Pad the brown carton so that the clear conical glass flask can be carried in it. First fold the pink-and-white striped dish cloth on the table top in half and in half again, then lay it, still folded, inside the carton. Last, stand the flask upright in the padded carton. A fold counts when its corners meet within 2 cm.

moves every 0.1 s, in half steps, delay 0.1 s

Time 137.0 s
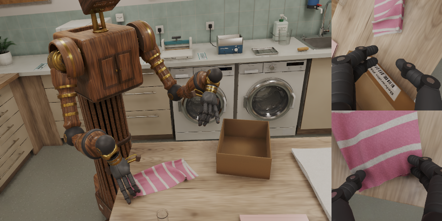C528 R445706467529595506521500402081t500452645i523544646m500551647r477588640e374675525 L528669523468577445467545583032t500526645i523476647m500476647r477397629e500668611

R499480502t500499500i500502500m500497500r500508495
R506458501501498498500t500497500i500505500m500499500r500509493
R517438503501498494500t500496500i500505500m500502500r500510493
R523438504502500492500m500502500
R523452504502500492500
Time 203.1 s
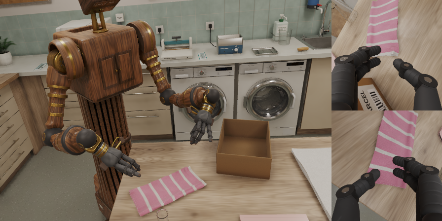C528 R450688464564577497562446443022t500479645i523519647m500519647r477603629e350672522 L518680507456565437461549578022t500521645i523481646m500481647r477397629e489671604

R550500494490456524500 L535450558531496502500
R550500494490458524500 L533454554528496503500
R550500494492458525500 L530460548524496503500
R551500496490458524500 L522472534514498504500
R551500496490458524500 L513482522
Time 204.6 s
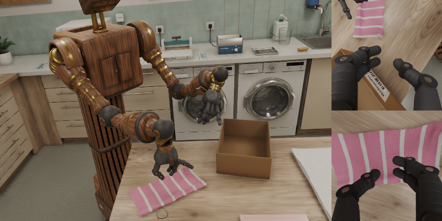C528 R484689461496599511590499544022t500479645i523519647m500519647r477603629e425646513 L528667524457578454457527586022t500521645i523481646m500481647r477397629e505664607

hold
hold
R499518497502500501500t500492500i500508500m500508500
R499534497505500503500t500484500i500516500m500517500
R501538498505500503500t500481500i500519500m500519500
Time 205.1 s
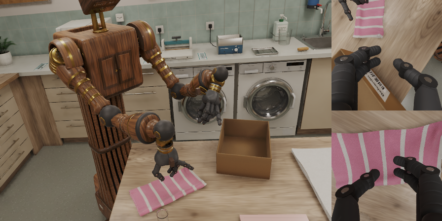C528 R484692461495599512590499544028t500476645i523523647m500522647r477603629e425646513 L528667524457578454457527586022t500521645i523481646m500481647r477397629e505664607

R501536498505500503500
R500532500
R500528500502500501500
R500524500i500501500
R500520500
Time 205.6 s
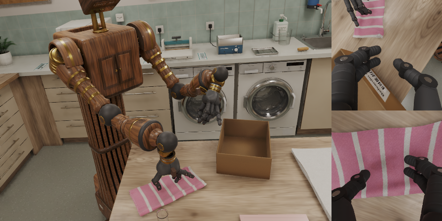C528 R484702460493598516590500544061t500460645i523539647m500538647r477603629e426643510 L528667524457578454457527586022t500521645i523481646m500481647r477397629e505664607

R500520500
R499520502
R500510500
hold
hold
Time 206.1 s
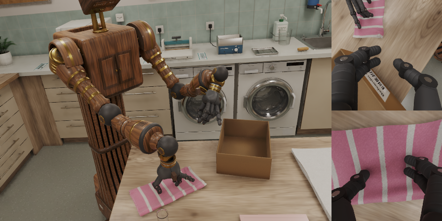C528 R484706460493599516590499544061t500459645i523539647m500539647r477603629e426642510 L528667524457578454457527586022t500521645i523481646m500481647r477397629e505664607

hold
R500504500m500501500
R499506502
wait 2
R500506500t500519500i500487501m500488501r500501499
Rt500519501i500490502m500489502
Rt500519501i500490501m500489501
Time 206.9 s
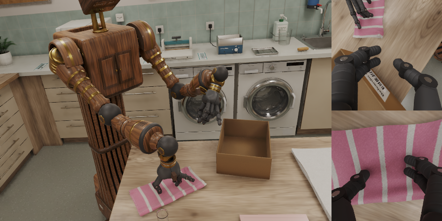C528 R484706460493599515590499544053t500465646i523534647m500535647r477603629e426642510 L528667524457578454457527586022t500521645i523481646m500481647r477397629e505664607

Rt500518500i500489500m500488500
Rt500518499i500488499m500487499
R499510502t500519497i500488499m500487499
Rt500520496i500488499m500488499
Rt500520494i500492499m500488498
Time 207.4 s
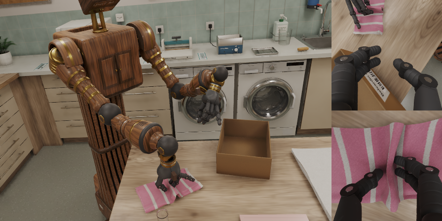C528 R484706460493599515590500544015t500487645i523519648m500520647r477604628e426642510 L528667524457578454457527586022t500521645i523481646m500481647r477397629e505664607

Rt500512496m500488498
Rt500500499m500489498
Rt500498500
Rt500497499
hold
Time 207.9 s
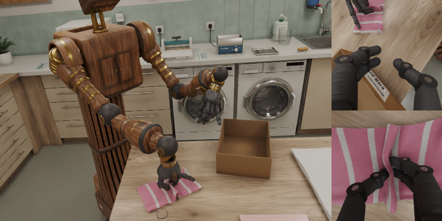C528 R484706460494599516590499544001t500495644i523512647m500513647r477604628e426642510 L528667524457578454457527586022t500521645i523481646m500481647r477397629e505664607

Rt500500499
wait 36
R496504500
R496500500
hold
hold
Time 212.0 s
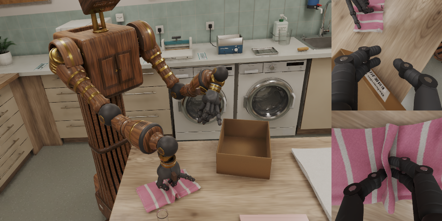C528 R484706460493599516590499544001t500492644i523512647m500511647r477604628e426642510 L528667524457578454457527586022t500521645i523481646m500481647r477397629e505664607

hold
Rt500504499m500492497
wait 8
R499498502
R500492500
R500476500
R501458498498500499500
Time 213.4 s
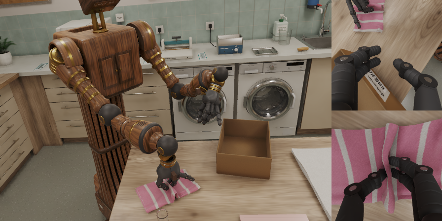C528 R484703460493599516590499544001t500492644i523512647m500511647r477604628e426643510 L528667524457578454457527586022t500521645i523481646m500481647r477397629e505664607

R501450498496500500500t500503498
R501448498
R503454499498500499500
R501464498498500499500
R500482500
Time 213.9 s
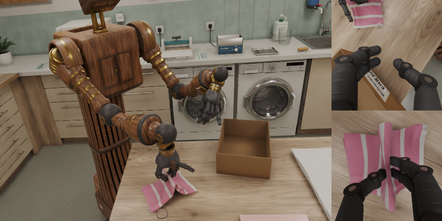C528 R484691459494599513590500544001t500492644i523512647m500510647r477604628e426643511 L528667524457578454457527586022t500521645i523481646m500481647r477397629e505664607

R500494500
hold
hold
R510478494500504500500
R522454490502506501500
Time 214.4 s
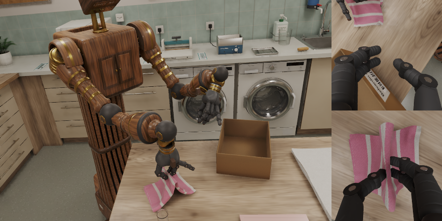C528 R485689459494599513591500543001t500492644i523512647m500510647r477604628e427641510 L528667524457578454457527586022t500521645i523481646m500481647r477397629e505664607

R530440488503508502500
R534436485503512499500
R539438481500518496500
R543448479500528493500
R543468479498538487500
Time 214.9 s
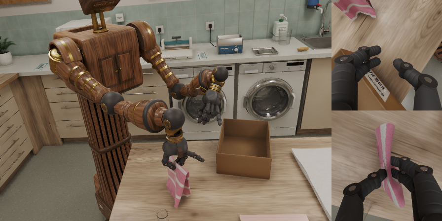C528 R496673454498599515596498528001t500492644i523512647m500510647r477604628e434622503 L528667524457578454457527586022t500521645i523481646m500481647r477397629e505664607

R542486480494544483500
R542496480492548482500
R543498482492548482500
R542498483492548482500
R542498483493548480500
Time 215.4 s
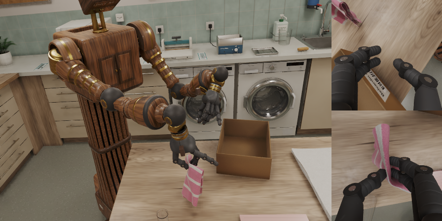C528 R507671449517598507598484488001t500492644i523512647m500510647r477604628e434621503 L528667524457578454457527586022t500521645i523481646m500481647r477397629e505664607

R543496482492548479500
R543498482492548482500
R545498483492548482500
R545496483492548482500
R544496484492548482500
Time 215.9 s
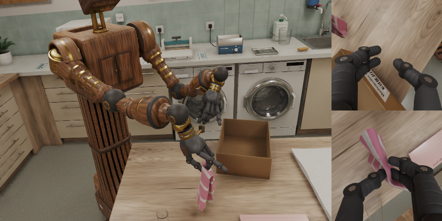C528 R521670443534593486574464444001t500492644i523512647m500510647r477604628e436623507 L528667524457578454457527586022t500521645i523481646m500481647r477397629e505664607

R542496483491548481500
R539498486491542483500
R532498489495534485500
R523498493497526489500
R515498495497516494500
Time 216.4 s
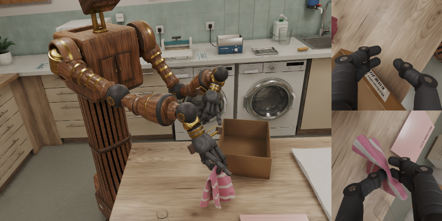C528 R530670439539587468546452425001t500492644i523512647m500510647r477604628e439620509 L528667524457578454457527586022t500521645i523481646m500481647r477397629e505664607

R508498498498508496500
hold
hold
hold
hold
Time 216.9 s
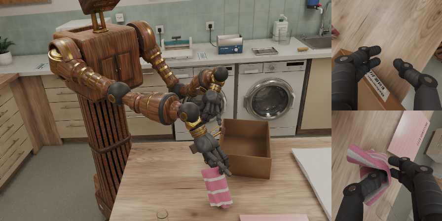C528 R532670438539585465540450423001t500492644i523512647m500510647r477604628e440618510 L528667524457578454457527586022t500521645i523481646m500481647r477397629e505664607

hold
hold
hold
hold
hold
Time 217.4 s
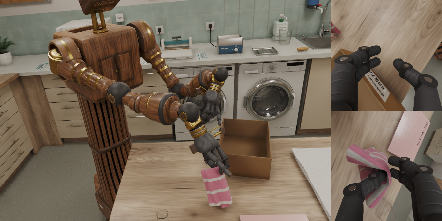C528 R532670438539585465540450423001t500492644i523512647m500510647r477604628e440618510 L528667524457578454457527586022t500521645i523481646m500481647r477397629e505664607

hold
R493500512507500504500
R485502526514500508500
R481502535517500510500
R477506542521500512500
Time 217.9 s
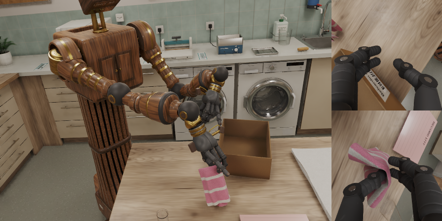C528 R529670443534590472542459419001t500492644i523512647m500510647r477604628e440619510 L528667524457578454457527586022t500521645i523481646m500481647r477397629e505664607

R476506544523500511500
R477504542523500511500
R481502533517500510500
R487502522512500507500
R493502512507500504500
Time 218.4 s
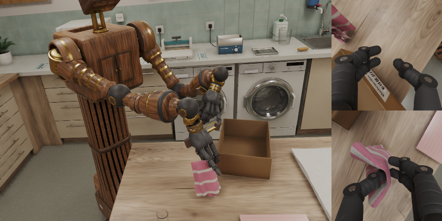C528 R524672453526596488545477414001t500492644i523512647m500510647r477604628e440621511 L528667524457578454457527586022t500521645i523481646m500481647r477397629e505664607

hold
hold
R500498500
hold
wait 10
R491512516505500503500
